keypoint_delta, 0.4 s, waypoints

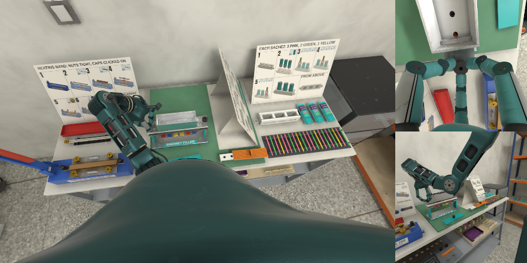R -211 661 384, 16 99 -1, -51 7 -86, 18, tips 0 -19 150, 15 9 150, -14 8 149. Base. Head -7 62. Camera 824, 0 88 47, 100 0 0

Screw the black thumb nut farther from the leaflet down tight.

R499500500502500505502500495t500499500i501500500m499500500
